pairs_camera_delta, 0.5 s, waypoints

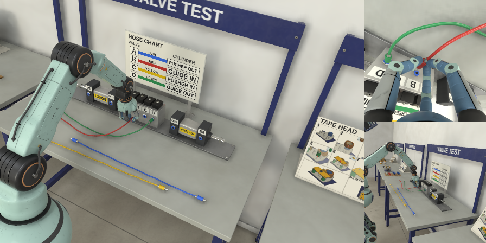R -258 -15 1545, 0 59 80, -91 -34 25, 8, tips 0 -15 148, 6 8 146, -7 8 147. Base. Camera 1032, 11 -79 -60

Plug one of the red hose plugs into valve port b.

position x=+0 y=-10 z=+37 rotation rx=+0.8 ry=-6.7 rz=-4.2 grip=-1 thumb thumb_x=+0 thumb_y=+26 thumb_z=-16 index index_x=-9 index_y=-19 index_z=-10 middle middle_x=+9 middle_y=-20 middle_z=-10 | base forward=+0 left=+0 turn_left=+0.0
